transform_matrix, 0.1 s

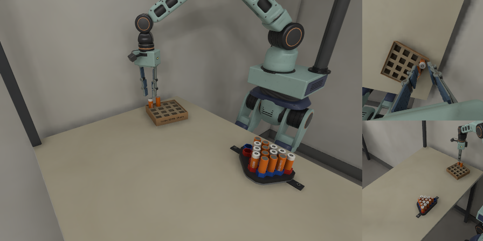R 537 -304 107, 0 0 -100, 52 -86 0, 32. Base. Camera 978 472 462, -54 -68 -50, -78 62 0
matrix: 0.857 0.516 0.003 0.537 0.516 -0.857 -0.004 -0.304 0.001 0.005 -1.000 0.107; gripper: 0.032
base: 0.000 0.000 0.000

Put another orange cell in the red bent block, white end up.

matrix: 0.857 0.516 0.002 0.538 0.516 -0.857 -0.003 -0.304 0.001 0.003 -1.000 0.093
